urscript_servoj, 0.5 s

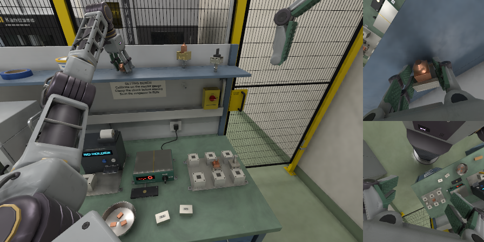R joints 137 18 -81 86 -43 112 -98, 352 28 711, 0 0 -100, 0 100 0, 112. L joints 105 60 -48 35 51 -105 -18, 571 799 576, 34 10 -94, -27 96 0, 52. Torso joints 503. Camera 98 59 752, 67 52 -52, 61 -79 0
servoj([2.3938, 0.3059, -1.4155, 1.5035, -0.7587, 1.9482, -1.7152]) # right
rq_move(0) # right
servoj([1.8285, 1.0420, -0.8359, 0.6045, 0.8983, -1.8289, -0.3138]) # left
rq_move(137) # left
set_torso([0.503])

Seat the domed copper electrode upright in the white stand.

servoj([2.3943, 0.3135, -1.4138, 1.5116, -0.7569, 1.9477, -1.7132]) # right
servoj([1.7005, 1.2242, -0.7610, 1.0421, 1.0479, -1.9723, -0.3023]) # left
rq_move(160) # left
